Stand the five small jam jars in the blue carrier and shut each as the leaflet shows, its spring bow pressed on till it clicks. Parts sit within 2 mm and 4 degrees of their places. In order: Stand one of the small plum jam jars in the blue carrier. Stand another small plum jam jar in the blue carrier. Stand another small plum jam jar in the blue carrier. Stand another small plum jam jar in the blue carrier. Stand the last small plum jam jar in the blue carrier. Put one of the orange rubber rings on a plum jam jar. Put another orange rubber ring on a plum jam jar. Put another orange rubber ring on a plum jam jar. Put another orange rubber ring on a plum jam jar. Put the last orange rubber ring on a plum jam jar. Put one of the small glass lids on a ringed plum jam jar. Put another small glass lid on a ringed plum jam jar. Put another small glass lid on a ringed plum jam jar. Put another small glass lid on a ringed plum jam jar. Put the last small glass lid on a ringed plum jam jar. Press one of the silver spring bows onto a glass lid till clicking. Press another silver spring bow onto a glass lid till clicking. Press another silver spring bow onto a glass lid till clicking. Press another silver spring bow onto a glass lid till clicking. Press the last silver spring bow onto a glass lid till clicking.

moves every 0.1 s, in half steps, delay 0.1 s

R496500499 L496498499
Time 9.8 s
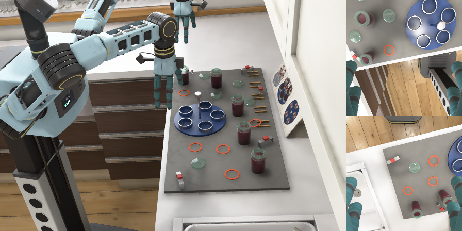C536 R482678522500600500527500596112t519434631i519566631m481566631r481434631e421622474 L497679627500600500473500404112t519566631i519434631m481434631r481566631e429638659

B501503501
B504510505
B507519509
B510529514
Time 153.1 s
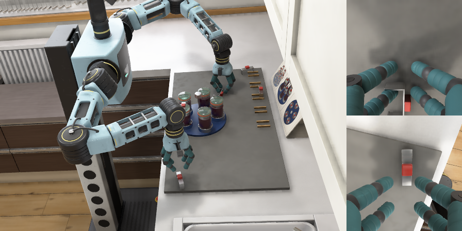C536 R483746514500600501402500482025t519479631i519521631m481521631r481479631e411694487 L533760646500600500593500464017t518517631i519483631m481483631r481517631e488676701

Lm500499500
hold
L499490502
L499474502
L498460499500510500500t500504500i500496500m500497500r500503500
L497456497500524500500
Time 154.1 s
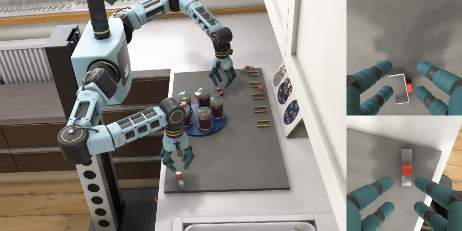C536 R483746514500600501402500482025t519479631i519521631m481521631r481479631e411694487 L533751644500600500581500441032t518524631i519476631m481476631r481524631e488673702

L498496491500546500500t500506500i500493500m500493500r500507500
L498496491500546500500e505500489
L498496491500546500500t500506500i500493500m500494500r500507500e503494490
L498494491500546500500t500505500m500495500e502496492
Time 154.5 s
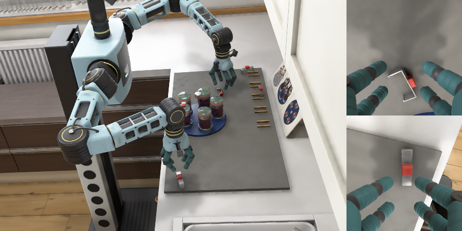C536 R483746514500600500402500482025t519479631i519521631m481521631r481479631e411694487 L533751643500600500561500421045t518531631i519469631m481469631r481531631e488673701

L496494491500546500500t500507500i500493500m500493500r500507500
L496496493500546500500
L498496493500546500500t500506500i500493500m500493500r500507500
L498496493498546499500
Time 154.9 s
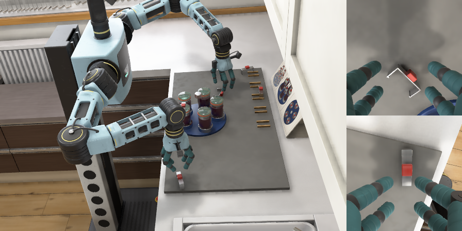C536 R483746514500600501402500482025t519479631i519521631m481521631r481479631e411694487 L533750641500600500536500407059t518538631i519462631m481462631r481537631e489673699

L498494491498546499500t500506500i500493500m500493500r500507500
L498494491498546499500
L498494493501546498500t500505500i500495500m500495500r500505500
L498496493501546498500
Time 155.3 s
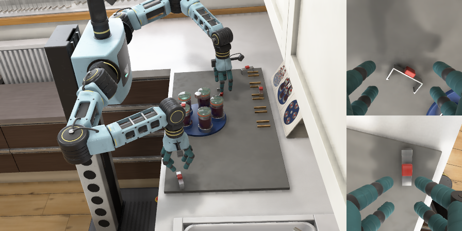C536 R483746514500600501402500482025t519479631i519521631m481521631r481479631e411694487 L533749639500600500508500400072t518544631i519456631m481456631r481544631e489674699

L496496493500546500500
L496496491500546500500
L498496491500546500500
L498494491500546500500
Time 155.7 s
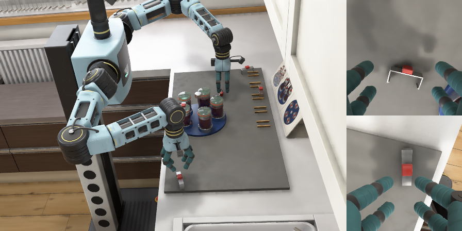C536 R483746514500600501402500482025t519479631i519521631m481521631r481479631e411694487 L533749637500600500483500401075t518546631i519454631m481454631r481545631e490675698

L500496494498538499500
L499496498
hold
hold
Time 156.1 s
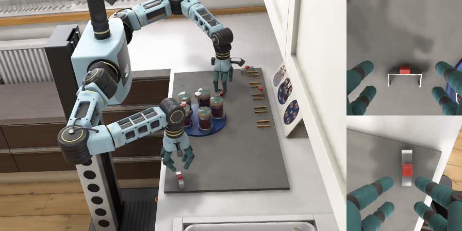C536 R483746514500600501402500482025t519479631i519521631m481521631r481479631e411694487 L533748636500600499464500407075t518546631i519454631m481454631r481546631e490675697

L497500503500500500500
hold
L498516501
L501542498
L501556496e508520486
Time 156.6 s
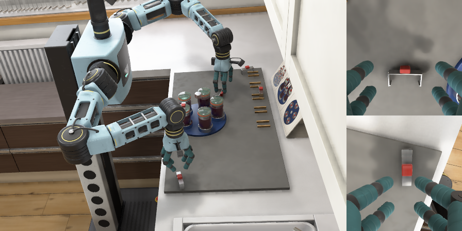C536 R483746514500600501402500482025t519479631i519521631m481521631r481479631e411694487 L533750636500600500463500407075t518546631i519454631m481454631r481546631e490676697

L501548498
L498532499
L498522501
L498514501
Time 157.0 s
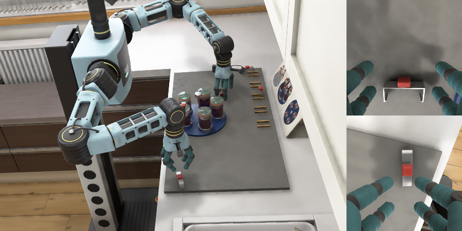C536 R483746514500600501402500482025t519479631i519521631m481521631r481479631e411694487 L533757636500600500464500407075t518546631i519454631m481454631r481546631e491679695

L498508501
hold
hold
Lt500489500i500512500m500511500r500488500
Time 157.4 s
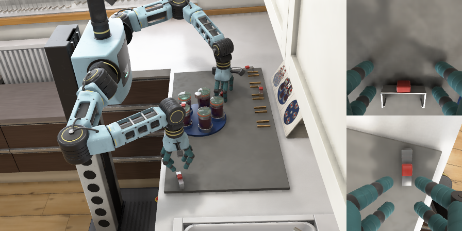C536 R483746514500600501402500482025t519479631i519521631m481521631r481479631e411694487 L533759635500600500464500407075t518546631i519454631m481454631r481546631e492680695

hold
Lt500490500m500511500
Lt500497499m500505499
Lt500495499i500509499m500509499r500490499
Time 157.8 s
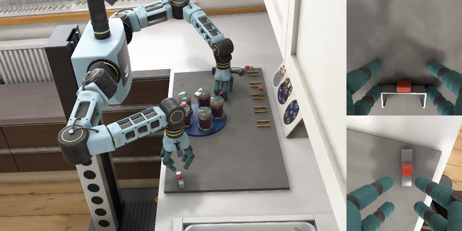C536 R483746514500600501402500482025t519479631i519521631m481521631r481479631e411694487 L533759635500600500464500407055t518535632i519465631m481463632r481536631e492680695

Lt500493499i500512498m500513498r500486498
Lt500494499
Lt500502501i500495501m500503500r500498500
Li500492501m500504500r500498500
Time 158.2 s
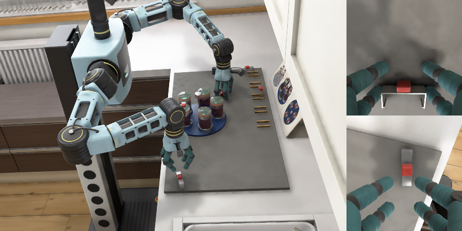C536 R483746514500600501402500482025t519479631i519521631m481521631r481479631e411694487 L533759635500600500464500407037t518528630i519475630m481464631r481535631e492680695

Lr500497500
Lm500505500
Lm500506499r500495499
L499492504
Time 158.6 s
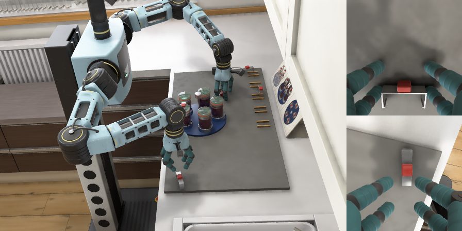C536 R483746514500600501402500482025t519479631i519521631m481521631r481479631e411694487 L533759635500600500464500407049t518533632i519467631m481464631r481536631e492680695

L499478504m500507499r500494499
L498456501r500493499
L498436501m500507499
L498438501m500508499r500492499
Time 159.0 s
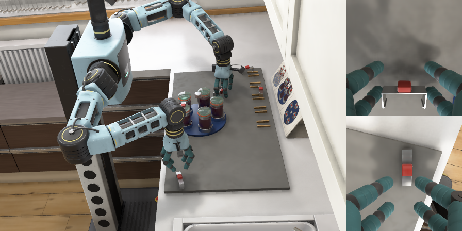C536 R483746514500600501402500482025t519479631i519521631m481521631r481479631e411694487 L533755635500600499463500407049t518533632i519467631m481465631r481536631e491678696

L497460503
Lm500509499r500491499
L499496502
Lr500490499
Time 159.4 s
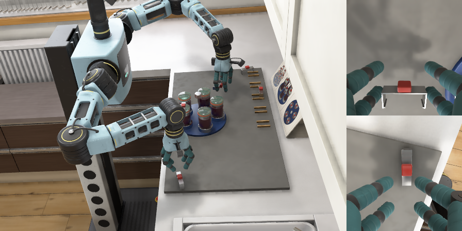C536 R483746514500600501402500482025t519479631i519521631m481521631r481479631e411694487 L533748636500600499464500407049t518533632i519467631m481465631r481536631e490675697

Lm500510499
Lr500489499
L497498503498498493500m500511499
L494496507493492479500r500488499
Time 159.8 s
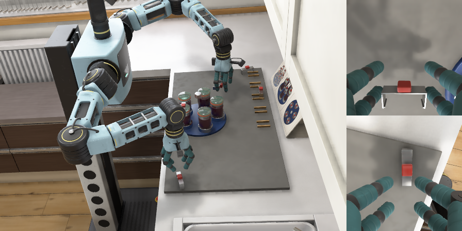C536 R483746514500600501402500482025t519479631i519521631m481521631r481479631e411694487 L533748635500600499464500407049t518533632i519467631m481465631r481535631e490675697

L491494510490486468500
L489492511488482461500m500512498r500488499
L487492509488482461500m500513499r500488499
L487494509488482461500r500487499e476484535
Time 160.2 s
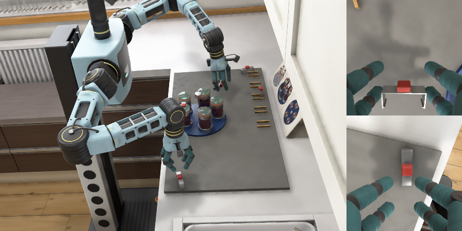C536 R483746514500600501402500482025t519479631i519521631m481521631r481479631e411694487 L533747637519598495472501404049t518533632i519467631m481465631r481535631e487673703

L488494507490482460500m500513498
L488494507490482460500m500514498r500486498
L488494507492482461500
L488494507494480461500
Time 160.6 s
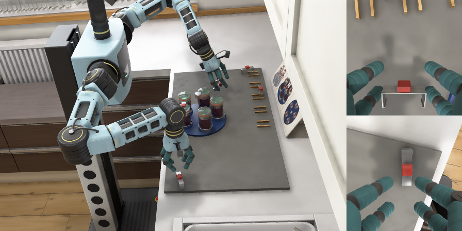C536 R483746514500600501402500482025t519479631i519521631m481521631r481479631e411694487 L532746638543590492482500402049t518533632i519467631m481465631r481535632e483670709

L490494508494480459500m500515497r500485497
L490496508495482457500
L490496506497482458500
L488496505499482458500m500516497r500484497
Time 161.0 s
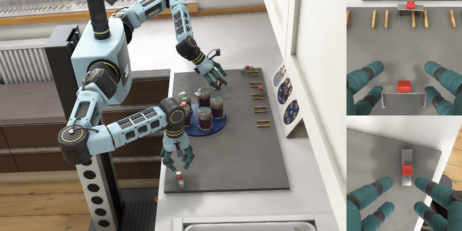C536 R483746514500600501402500482025t519479631i519521631m481521631r481479631e411694487 L530745639567574497495500400049t518533632i519467631m481465631r481535631e483673710

L490494506499480458500
L490494506501482459500e527518460
L490494506503482459500m500517497r500483496
L490496506503482457500
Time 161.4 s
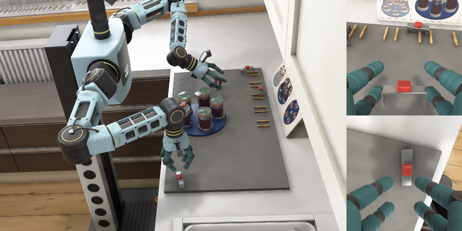C536 R483746514500600500402500482025t519479631i519521631m481521631r481479631e411694487 L529744640581558504506500400049t518533632i519467631m481465631r481535631e486676706

L490498506505480458500
L490498506505480458500m500518497r500482497e531522423
L490496506507480458500e529510408
L492494506509480459500m500519496e524510409
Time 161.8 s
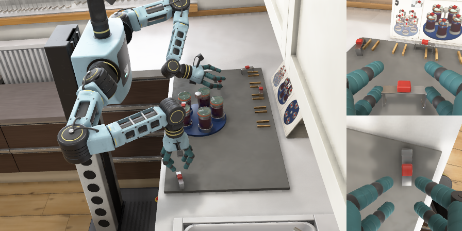C536 R483746514500600500402500482025t519479631i519521631m481521631r481479631e411694487 L528743641592536516517499401049t518533632i519467631m481465631r481535631e491680696

L493512504507484467500e518522418
L495544505505490481500r500481496e512536433
L497558503m500519496e507534444
L497546503m500520496r500480496e504520464
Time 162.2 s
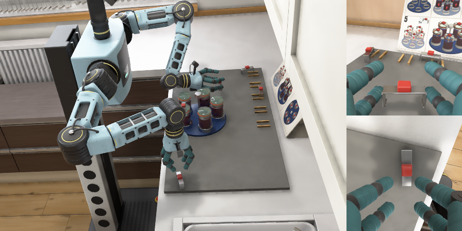C536 R483746514500600501402500482025t519479631i519521631m481521631r481479631e411694487 L528748642595517525525500403049t518533632i519467631m481465631r481535631e495685679

L498526501500500500500e501506471
L498514501r500479496e501498482
L498510501e501492482
L498510501m500521495e500496484
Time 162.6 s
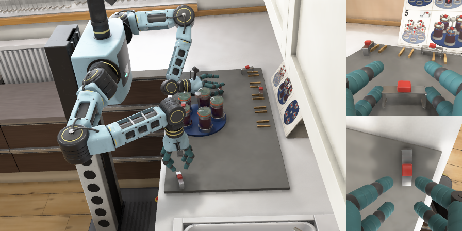C536 R483746514500600500402500482025t519479631i519521631m481521631r481479631e411694487 L528752642595517525525500403049t518533632i519467631m481465631r481535631e496686675

L498508501r500478496e500498485
L499504502e500498492
Lm500522495
Lr500478496
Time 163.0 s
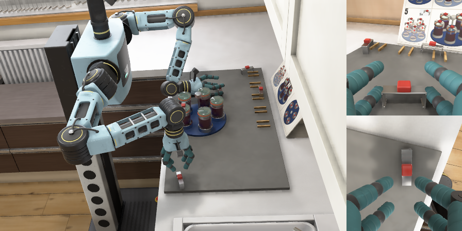C536 R482746514500600501402500482025t519479631i519521631m481521631r481479631e411694487 L527753642595517525525500403049t518533632i519467631m481465631r481535631e496685673

hold
Lr500477495
Lt500512499i500488500m500510498r500489499
Lt500513500i500487501m500507500r500492500
Li500489500m500506500r500494500
Lt500504500m500504500r500496500
